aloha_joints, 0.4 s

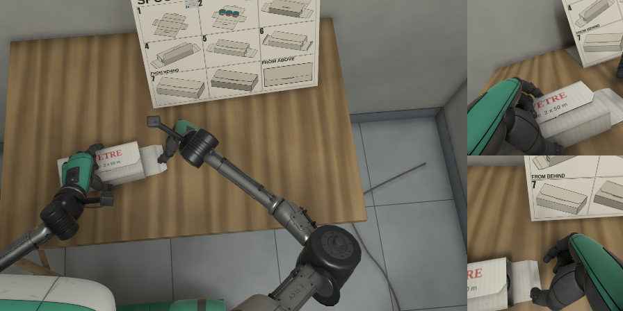R joints 54 49 -66 100 52 -55 82, 528 -119 47, -13 55 -83, 90 -29 -33, 29, tips 15 16 124, 15 77 125, 6 43 74, -10 40 66, -21 39 59. L joints 28 32 -57 110 -12 -59 86, 499 28 30, 31 -32 -90, -95 -19 -26, 57, tips 15 2 124, 15 -96 125, 6 -43 74, -10 -40 66, -21 -39 59. Torso joints 240. Base. Camera 63 -249 1241, 35 -2 -94, -7 -100 0
[0.481, 0.559, -0.993, 1.923, -0.214, -1.032, 1.507, 0.59, 0.015, 0.002, 0.124, 0.015, -0.096, 0.125, 0.006, -0.043, 0.074, -0.010, -0.040, 0.066, -0.021, -0.039, 0.059, 0.947, 0.857, -1.153, 1.748, 0.904, -0.962, 1.429, 0.30, 0.015, 0.016, 0.124, 0.015, 0.077, 0.125, 0.006, 0.043, 0.074, -0.010, 0.040, 0.066, -0.021, 0.039, 0.059, 0.240, 0.000, 0.000, 0.000]

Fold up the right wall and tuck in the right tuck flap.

[0.480, 0.558, -0.993, 1.923, -0.215, -1.033, 1.507, 0.42, 0.015, -0.013, 0.126, 0.015, -0.079, 0.127, 0.006, -0.043, 0.071, -0.010, -0.040, 0.063, -0.021, -0.039, 0.057, 0.940, 0.859, -1.155, 1.752, 0.902, -0.956, 1.424, 0.25, 0.015, 0.019, 0.124, 0.015, 0.074, 0.125, 0.006, 0.043, 0.074, -0.010, 0.040, 0.065, -0.021, 0.039, 0.060, 0.240, 0.000, 0.000, 0.000]
